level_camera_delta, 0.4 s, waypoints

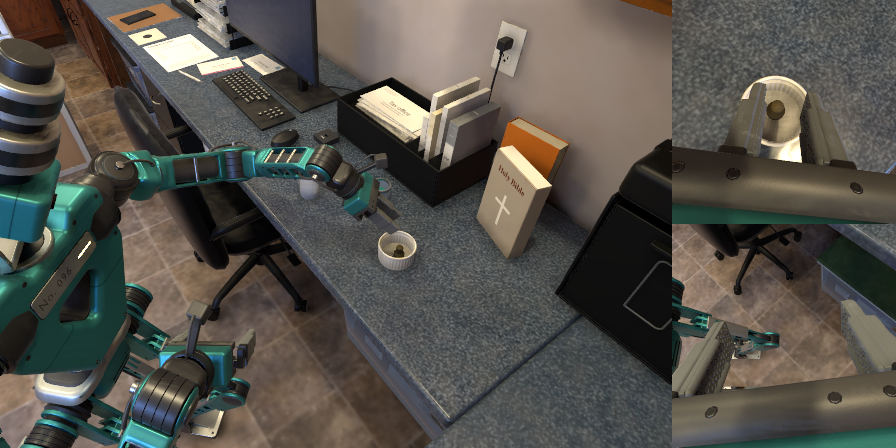R -198 663 377, 4 65 76, 100 -3 -3, 94. L 120 715 698, 72 68 -13, -18 0 -98, 32. Camera 837, -1 72 69, 100 1 0

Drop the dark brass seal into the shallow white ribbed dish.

R500500500 L470456505500500500500
